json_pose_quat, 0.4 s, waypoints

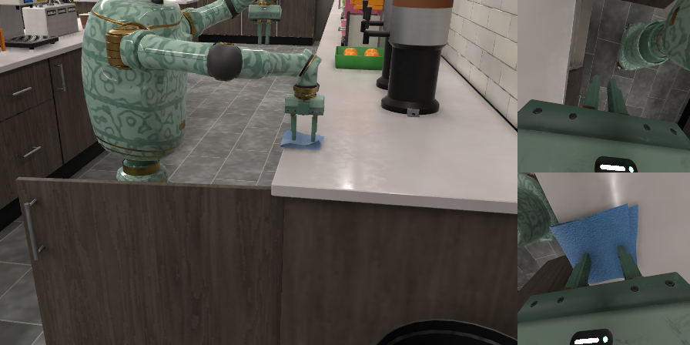R 567 -130 889, 0 0 -100, 100 -2 0, 46. L 386 256 1106, 1 -29 -96, -100 0 -1, 14. Camera 659 -1584 1366, -14 91 -38, 99 16 1
{"right": {"position": [0.567, -0.130, 0.889], "rotation": [0.002, 0.715, 0.699, 0.000], "gripper": 0.046}, "left": {"position": [0.386, 0.256, 1.106], "rotation": [0.103, 0.700, -0.698, 0.108], "gripper": 0.014}}

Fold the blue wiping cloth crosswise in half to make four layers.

{"right": {"position": [0.559, -0.128, 0.886], "rotation": [0.001, 0.717, 0.697, -0.001]}, "left": {"position": [0.386, 0.256, 1.107]}}
